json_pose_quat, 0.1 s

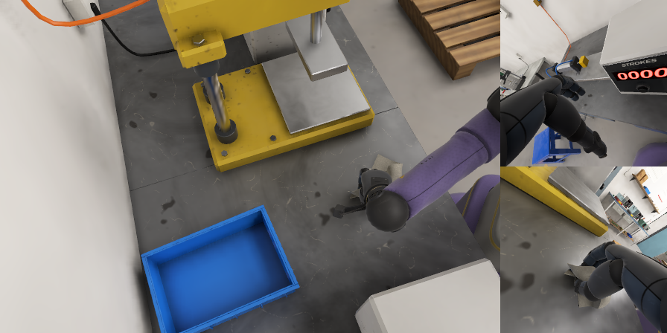R 230 -446 14, -2 -1 -100, -95 -32 2, 3, tips 18 32 103, 26 51 102, 7 51 102. L 353 -41 226, -8 0 -100, -100 0 8, 83, tips 17 11 104, 26 -92 107, 7 -92 107. Camera 618 -421 868, -35 -30 -89, -48 87 -11
{"right": {"position": [0.230, -0.446, 0.014], "rotation": [0.010, 0.813, -0.582, -0.006], "gripper": 0.003, "thumb": [0.018, 0.032, 0.103], "index": [0.026, 0.051, 0.102], "middle": [0.007, 0.051, 0.102]}, "left": {"position": [0.353, -0.041, 0.226], "rotation": [0.028, 0.707, -0.706, -0.026], "gripper": 0.083, "thumb": [0.017, 0.011, 0.104], "index": [0.026, -0.092, 0.107], "middle": [0.007, -0.092, 0.107]}}

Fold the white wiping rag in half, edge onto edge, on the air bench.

{"right": {"position": [0.229, -0.445, 0.012], "rotation": [0.012, 0.813, -0.582, -0.009], "gripper": 0.000, "thumb": [0.018, 0.027, 0.103], "index": [0.026, 0.043, 0.103], "middle": [0.007, 0.047, 0.105]}}
